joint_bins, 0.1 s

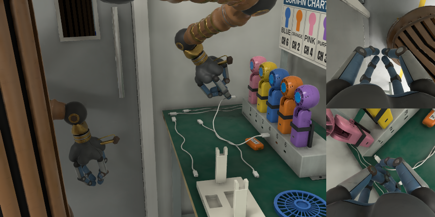R joints -6 82 -114 77 54 -83 -57, 733 138 917, 52 -27 -81, -72 38 -59, 0, tips 0 35 115, 9 1 176, 0 -7 140, -9 1 175. L joints -34 -54 11 127 5 -66 137, 205 281 671, 16 0 -99, 34 -94 6, 16, tips 0 18 179, 18 0 178, 0 -18 179, -17 0 178. Torso joints 422. Base. Camera -193 -755 1386, 52 76 -38, 81 -58 -4

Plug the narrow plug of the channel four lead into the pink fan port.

130 128 128 125 128 130 124 0 128 128 128 128 128 128 128 128 128 128 128 128 128 128 128 128 128 128 128 21 128 128 128 128 128 128 128 128 128 128 128 128 128 128 128 128
